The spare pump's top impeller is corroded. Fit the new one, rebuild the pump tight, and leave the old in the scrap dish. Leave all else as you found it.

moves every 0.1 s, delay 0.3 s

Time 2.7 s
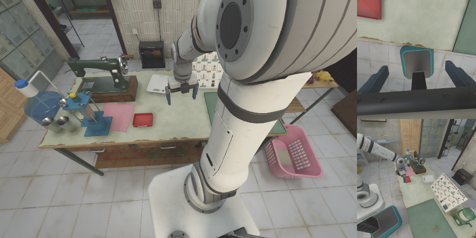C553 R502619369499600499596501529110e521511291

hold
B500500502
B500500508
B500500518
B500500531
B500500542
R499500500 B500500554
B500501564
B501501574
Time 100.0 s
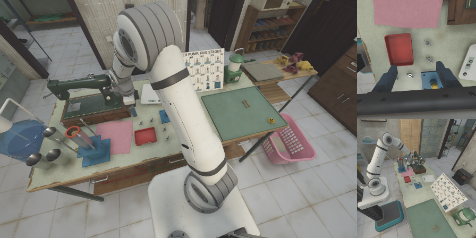C553 R434647376501600499474501597075e485530323

R457475472
R457475471
R457476470
R456478470
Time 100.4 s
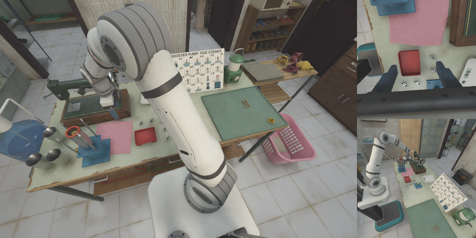C553 R416636364501600499474501597075e480528315

R456481470
R457484471
R459489471
R461495473
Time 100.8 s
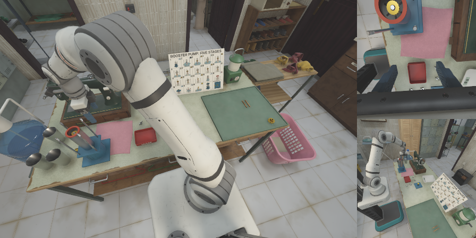C553 R397626351501600499474501597075e474529309

R468502478
R476506485
R486511491
R493513496
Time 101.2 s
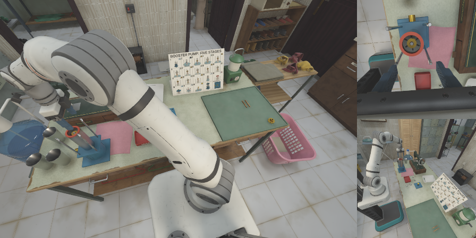C553 R380622340501600499474501597075e465534305

R498509499
R500503500
hold
hold
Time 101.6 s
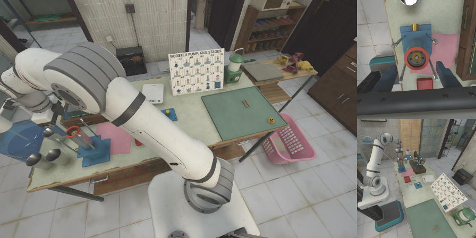C553 R375627336501600499474501597075e459538304

R500508500
R500516499
R500519499
R499516500
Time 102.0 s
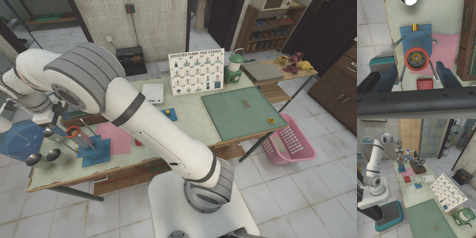C553 R375627336501600499474501597075e459539304

R500512501
R500509501
R500507500
R500506499
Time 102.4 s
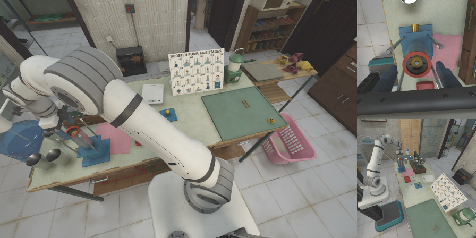C553 R375635336501600499474501597075e457541305

hold
R500501500
R500500500500500500497
hold
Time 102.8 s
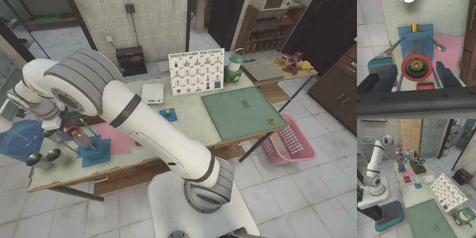C553 R375638336501600499474501597075e456542305

R500499500500500500497
hold
R500499500500500500497
hold
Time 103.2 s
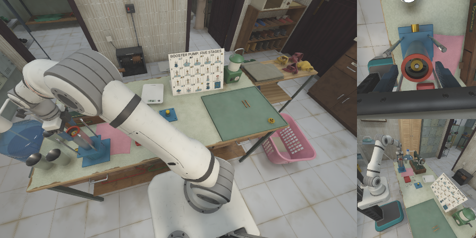C553 R375638336501600499474501597069e456542305

R500500500500500500497
hold
R501500500500500500497
hold
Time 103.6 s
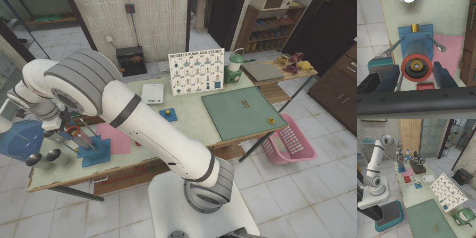C553 R375638336501600499474501597063e456542305

R500500500500500500497
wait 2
R500497500
R500494500
R500490500
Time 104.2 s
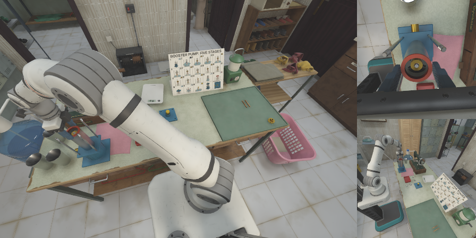C553 R375638336501600499474501597060e456542305

R500488500
R500485500
R500483500
R501481500
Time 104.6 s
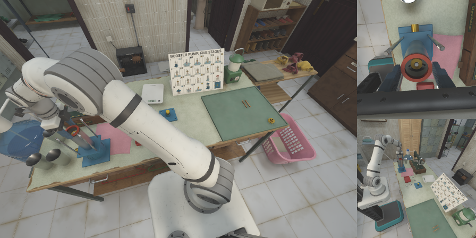C553 R375635336501600499474501597060e457541305

R501481500
R501487500
hold
hold
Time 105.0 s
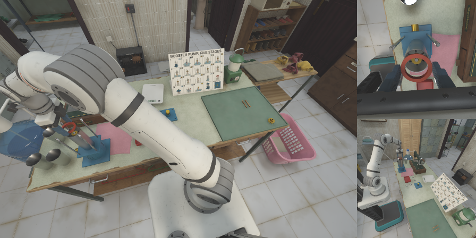C553 R375629336501600499474501597060e458539304

hold
R501493500
R504487501
R512487504
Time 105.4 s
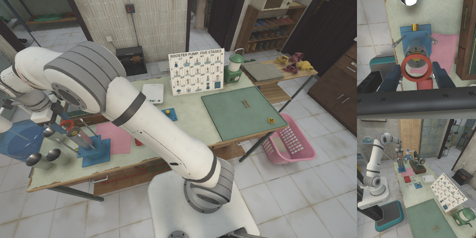C553 R375625336501600499474501597060e459538304

R522492507
R532497510
R539501512
R544508513
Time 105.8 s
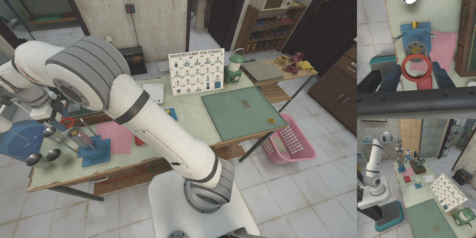C553 R378621337501600499474501597060e462536304

R546515514
R547520514
R548523514
R549525514
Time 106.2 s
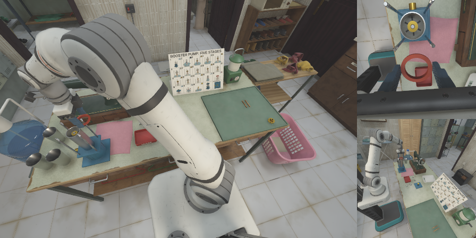C553 R395623343500600499474501597060e472529304

R549526514
R547527514
R547527514
R546528515
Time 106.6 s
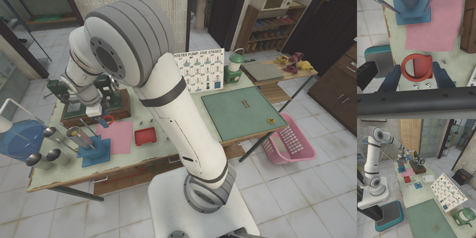C553 R415633349500600499474501597060e481524306

R546530515
R545531515
R545530513
R544529513
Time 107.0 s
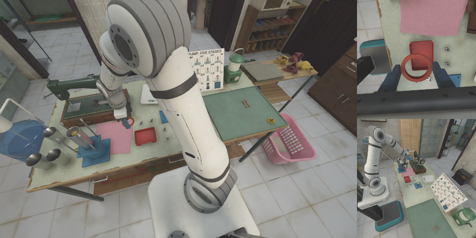C553 R435645355500600499474501597060e487523310

R544529513
R544530514
R544531515
R544531514
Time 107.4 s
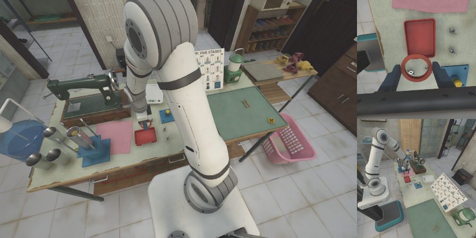C553 R454658361500600499474501597060e491524317

R543531514
R542531514
R541530515
R537528513
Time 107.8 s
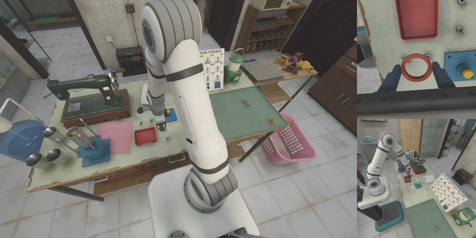C553 R472671367500600499474501597060e494529329

R532526510
R522523507
R513521505
R505518502
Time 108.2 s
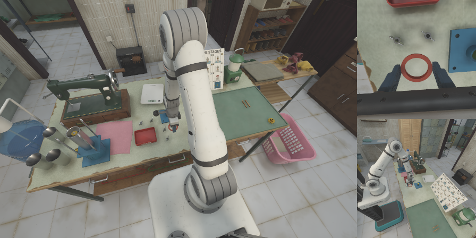C553 R489684373500600499474501597060e500537342

R502516500
R500512499
R500510499
R500507499
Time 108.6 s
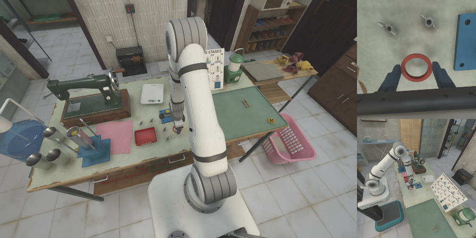C553 R494693374501600499474501597060e502544351

R500506500
hold
hold
hold
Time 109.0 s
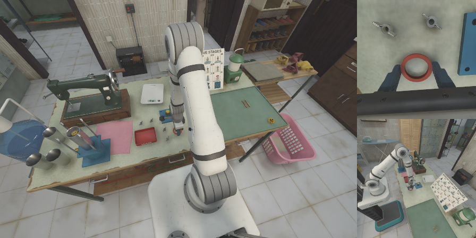C553 R494697374501600499474501597060e502547354

R500500500500500500515
hold
hold
hold
hold
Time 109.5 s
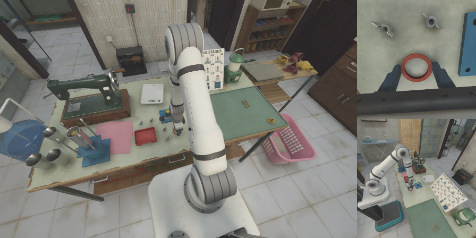C553 R494697374501600499474501597061e501548354

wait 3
R501492499
R500483499
R493477497
R483476495
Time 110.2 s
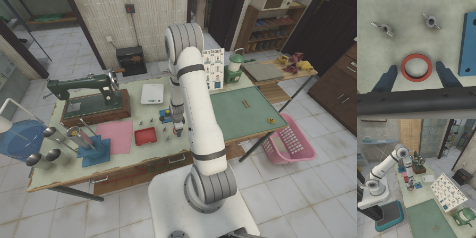C553 R494697374501600499474501597075e501548354

R473474492
R466472490
R461471488
R457470487
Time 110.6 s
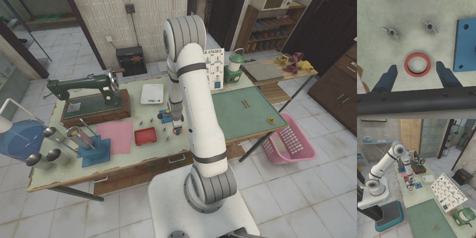C553 R491689373501600499474501597075e501541348

R456469487
R457469487
R458469487
R458470487
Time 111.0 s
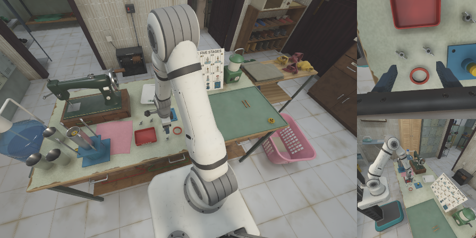C553 R475677368501600499474501597075e494533335

R457470486
R457469486
R457469486
R457469486
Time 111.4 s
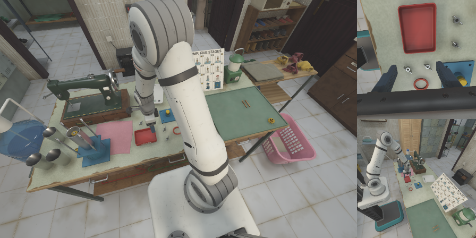C553 R457664363501600499474501597075e490527322

R456469487
R456469487
R457470486
R458471486
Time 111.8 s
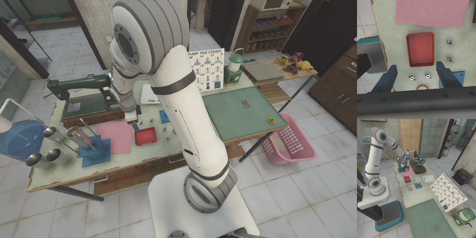C553 R439651357501600499474501597075e487524313

R457473487
R455475487
R453476486
R453476484
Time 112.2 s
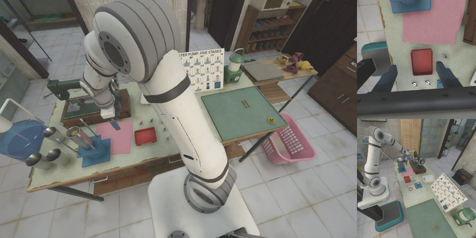C553 R420638351501600499474501597075e483524308

R453479484
R454483485
R456490486
R459497486
